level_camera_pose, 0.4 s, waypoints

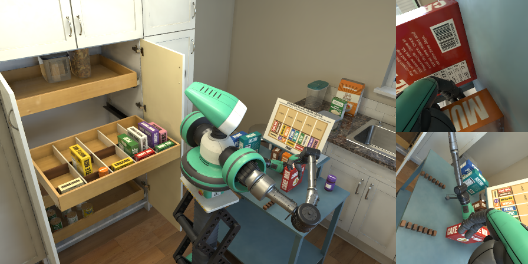R 544 1012 1345, 20 98 7, -36 1 93, 61, tips 15 9 124, 23 85 126, 6 85 126, -10 40 66, -21 39 59. L 633 1296 1776, 68 34 65, -69 0 72, 60, tips 16 -9 124, 24 -84 126, 7 -84 126, -10 -40 66, -21 -39 60. Base. Camera 2153, 2 50 86, 100 -4 0
R636753586520598507464501593061t500500500i500500500m500500500r500500500l500500500 L658824694568534565431500572060t500500500i500500500m500500500r500500500l500500500 B500500500

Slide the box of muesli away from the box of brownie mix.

Rl501500499 L658824694568534565431500572050t500489499i500506500m500507499l500500499
